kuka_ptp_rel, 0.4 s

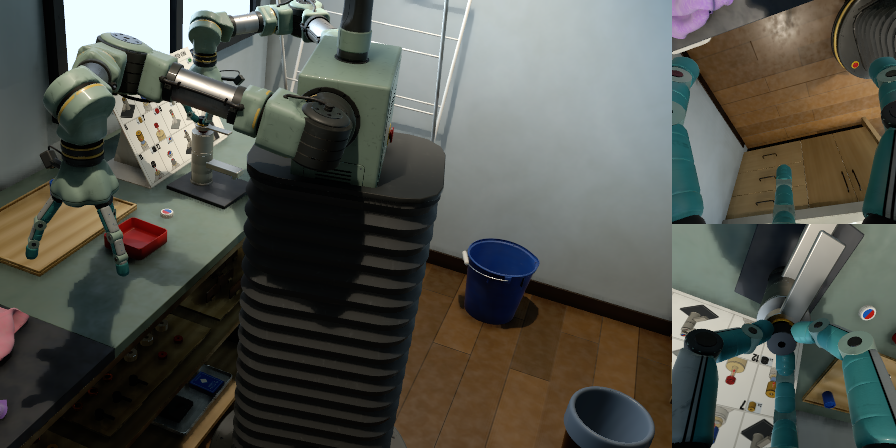R joints 90 67 -95 111 -124 104 121, 434 -374 1002, 0 0 -100, 34 94 0, 19, tips 0 -19 146, 13 8 145, -15 10 145. L joints 101 -4 80 110 -64 -118 22, 348 492 1138, 0 0 -100, 0 -100 0, 142, tips 0 82 147, 71 -41 147, -71 -41 147. Torso joints 437. Base. Camera -111 1419 1786, 8 -86 -50, -98 -15 11

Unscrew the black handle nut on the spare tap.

R: PTP_REL {A1 0.89, A2 0.00, A3 -0.05, A4 -0.07, A5 0.28, A6 0.83, A7 -2.01}
R: GRIP(4.1)
L: PTP_REL {A1 0.00, A2 0.02, A3 -0.01, A4 0.03, A5 0.01, A6 -0.01, A7 -0.05}
